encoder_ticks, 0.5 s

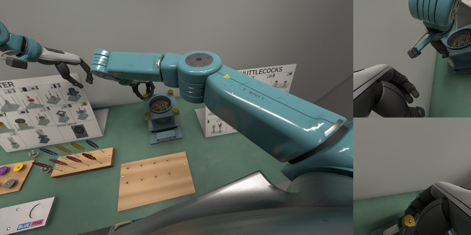R joints 97 -12 -95 45 59 -104 118, 603 -21 155, 1 0 -100, 44 -90 1, 20, tips 14 27 124, 21 63 126, 3 62 126. L joints 83 29 -45 68 77 -84 -24, 634 189 253, 0 0 -100, -59 80 0, 19, tips 15 -30 125, 21 -64 126, 4 -64 125. Torso joints 268. Base. Head -19 53. Camera 154 -25 534, 57 -20 -80, -33 -95 0
3148,1910,967,2555,2716,869,3389,20,14,27,124,21,63,126,3,62,126,2998,2382,1539,2825,2921,1093,1770,19,15,-30,125,21,-64,126,4,-64,125,268,0,0,2048,1832,2649

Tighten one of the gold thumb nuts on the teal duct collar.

3148,1907,969,2549,2718,869,3385,33,15,23,124,21,70,125,4,72,125,2998,2382,1539,2825,2921,1093,1770,19,15,-30,125,21,-65,126,4,-64,125,268,0,0,2048,1834,2648
